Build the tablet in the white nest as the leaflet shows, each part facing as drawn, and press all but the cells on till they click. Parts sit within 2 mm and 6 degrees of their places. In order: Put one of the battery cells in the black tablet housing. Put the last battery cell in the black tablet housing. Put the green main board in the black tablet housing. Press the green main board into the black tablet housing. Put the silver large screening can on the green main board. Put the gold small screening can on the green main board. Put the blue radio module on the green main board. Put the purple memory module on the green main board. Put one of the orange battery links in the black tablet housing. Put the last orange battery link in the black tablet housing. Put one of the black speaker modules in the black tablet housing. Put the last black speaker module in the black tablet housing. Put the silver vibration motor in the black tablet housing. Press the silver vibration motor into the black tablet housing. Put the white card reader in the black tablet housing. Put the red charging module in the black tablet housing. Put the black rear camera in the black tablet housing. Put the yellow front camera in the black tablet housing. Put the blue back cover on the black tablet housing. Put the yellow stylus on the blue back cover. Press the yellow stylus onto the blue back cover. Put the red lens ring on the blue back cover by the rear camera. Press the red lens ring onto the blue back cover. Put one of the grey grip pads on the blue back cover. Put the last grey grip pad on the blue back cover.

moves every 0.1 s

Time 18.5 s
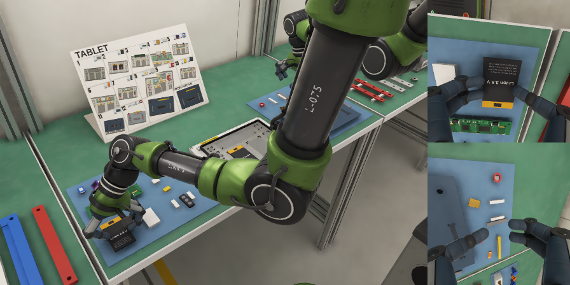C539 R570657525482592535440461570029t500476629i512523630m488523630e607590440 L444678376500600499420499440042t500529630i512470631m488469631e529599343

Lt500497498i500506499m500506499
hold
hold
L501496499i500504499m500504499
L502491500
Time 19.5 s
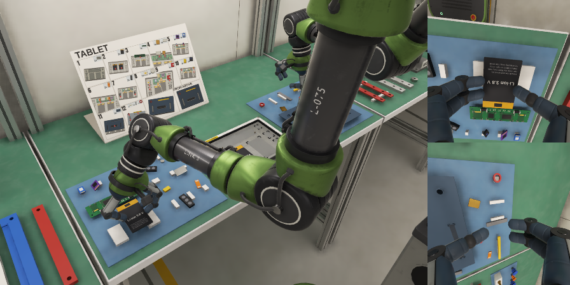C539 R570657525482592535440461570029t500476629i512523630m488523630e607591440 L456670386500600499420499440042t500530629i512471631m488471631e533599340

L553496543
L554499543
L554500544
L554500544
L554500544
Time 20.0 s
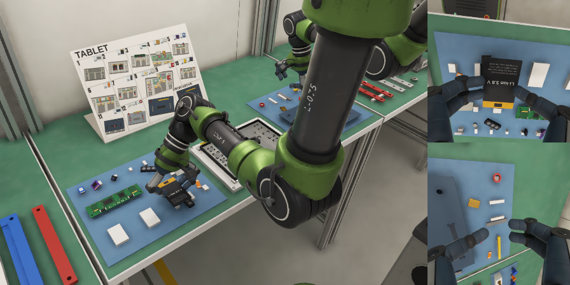C539 R570657525482592535440461570029t500476629i512523630m488523630e607590440 L479670405499600499420499440042t500530629i512471631m488471631e534599340

L554500543501500499500
L554499544
L554499544
L554499544
L554500544
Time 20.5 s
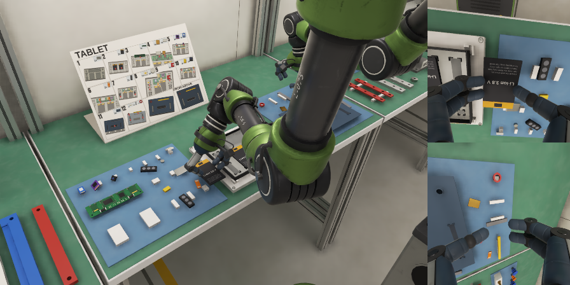C539 R570657525482592535440461570029t500476629i512523630m488523630e607591440 L501670423499600499420499440042t500530629i512471631m488471631e533599349

L554500544
L554499544
L554499544
L554499544
L553499543
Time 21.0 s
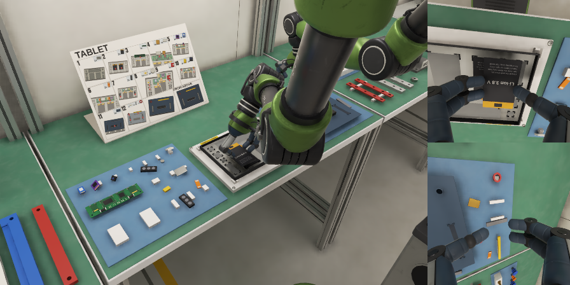C539 R570657525482592535440461570029t500476629i512523630m488523630e607591440 L524670443499600500420499440042t500530629i512471631m488471631e535595367

L550499541
L545500537
L537503529
L528506521
L516509511
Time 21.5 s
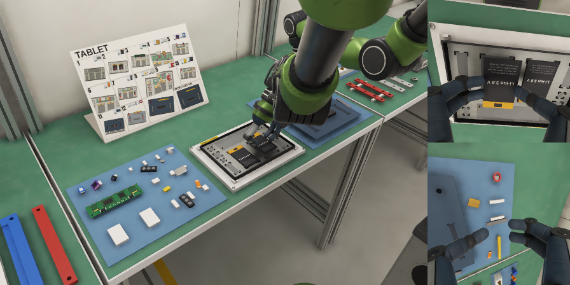C539 R570658525482592535440461570029t500476629i512523630m488523630e607591440 L541672457500600499420499440042t500530629i512471631m488471631e542587386

L507510505
L501508500
L500504499
hold
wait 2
L500500498
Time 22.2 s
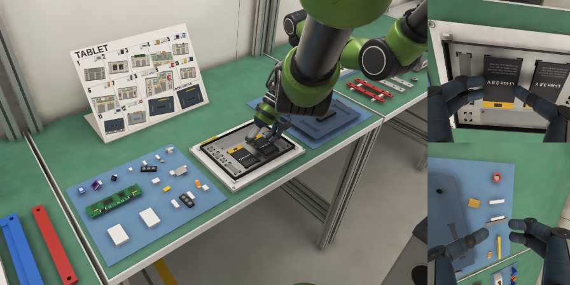C539 R570657525482592535440461570029t500476629i512523630m488523630e607591440 L542675457500600500420500440042t500530629i512471631m488471631e543584390

L500501498501501500500
L500503497
L500505498
L499505498
hold
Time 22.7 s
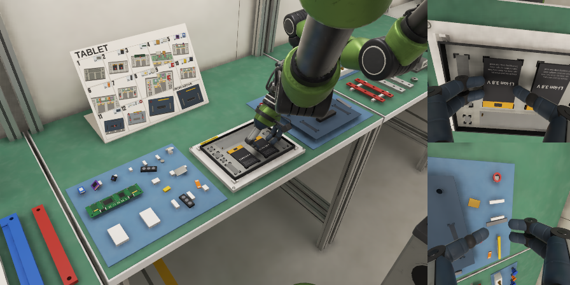C539 R570657525482592535440461570029t500476629i512523630m488523630e607591440 L542676457500600500419500441042t500530629i512471631m488471631e544584390

L500499499
hold
hold
hold
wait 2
Lt500496500
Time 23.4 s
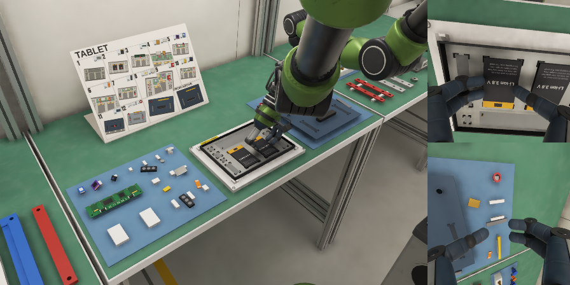C539 R570657525482592535440461570029t500476629i512523630m488523630e607591440 L542676457500600500419500441042t500530629i512471631m488471631e544584390

L500499498t500498500i500502500m500502500
Lt500500499i500499500m500499500
Lt500502499i500498500m500498500
Li500497500m500497500
Lt500502500
hold
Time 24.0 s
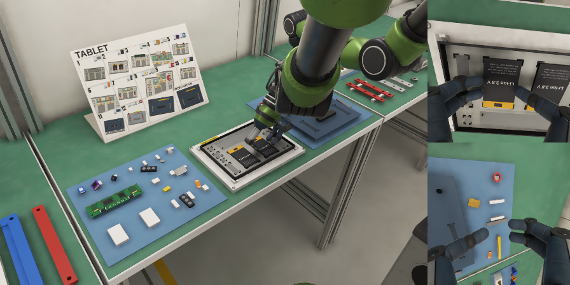C539 R570657525482592535440461570029t500476629i512523630m488523630e607591440 L542676457500600500419500441046t500532629i512469631m488469631e544584389

L499495499t500501501
L499490499
L494485498500497500500
L485484496500493500500t500499500
L472486494500488500500t500498500i500501500m500501500
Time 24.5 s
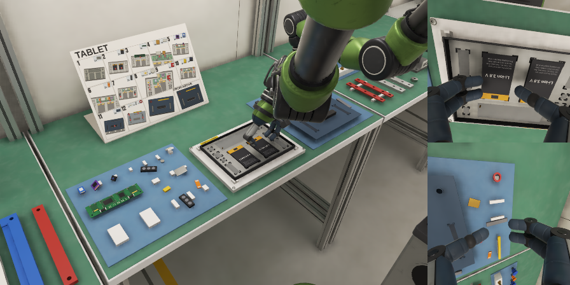C539 R570657525482592535440461570029t500476629i512523630m488523630e607591440 L540671457500600501422500437047t500533630i512468631m488468631e542586387

L460490492500483500500t500496498i500502499m500502499
L451494490500480500500t500498499i500501499m500501499
L446497490500478500500t500501500m500501500
L443498489500478500500t500502501
L442499488500477500500
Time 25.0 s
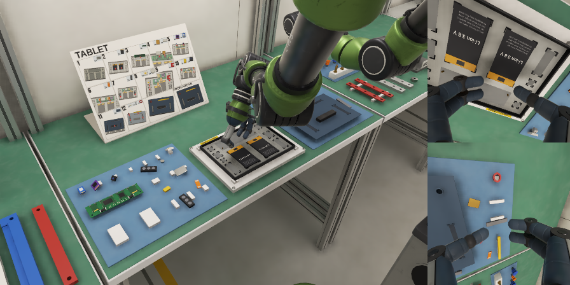C539 R570657525482592535440461570029t500476629i512523630m488523630e607591440 L518670453500600501444501417045t500532629i512469630m488470631e533587385

L440499488500477500500
L439499487499478500500
L438499485499478500500
L437499481500478501500
L437499477500478501500
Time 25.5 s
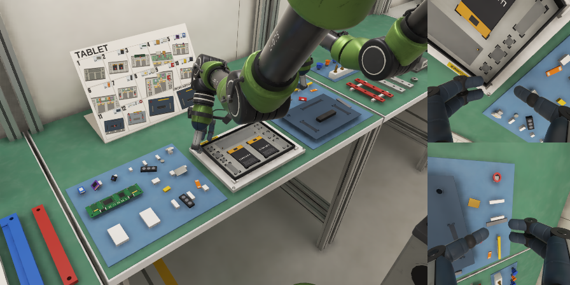C539 R570657525482592535440461570029t500476629i512523630m488523630e607591440 L492670447500600500475500403045t500532629i512469630m488470631e521586386

L437499474500478501500
L437499472500477501500
L437499470500477501500
L440499466500478500500
L443499461500478500500
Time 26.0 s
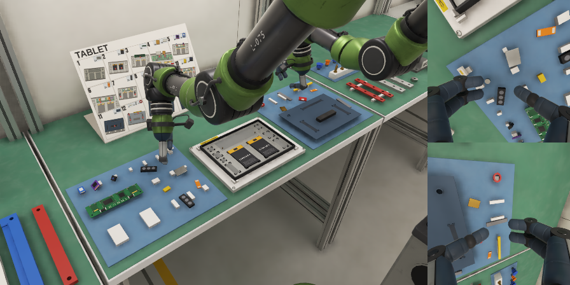C539 R570657525482592535440461570029t500476629i512523630m488523630e607591440 L465670435500600500508500400045t500532629i512469630m488470631e508583384

L446499458500478500500
L448499457500478500500
L451499457499478500500
L454499457499477501500
L459499458499478501500
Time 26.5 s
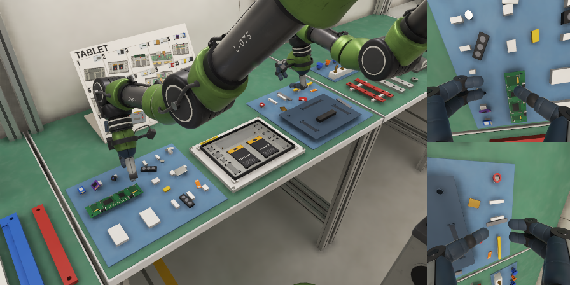C539 R570657525482592535440461570029t500476629i512523630m488523630e607591440 L443670417500600500540500409045t500532629i512469630m488470631e495580379

L464499460500480501500
L472500465500483500500
L482503471500487500500
L494505477500491500500
L505506483
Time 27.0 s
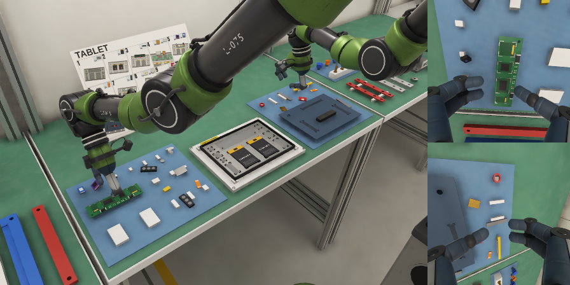C539 R569657525482592535440461570029t500476629i512523630m488523630e607591440 L433671404501600500559500419045t500532629i512469630m488470631e487579373

L509505489
hold
L504501498
hold
hold
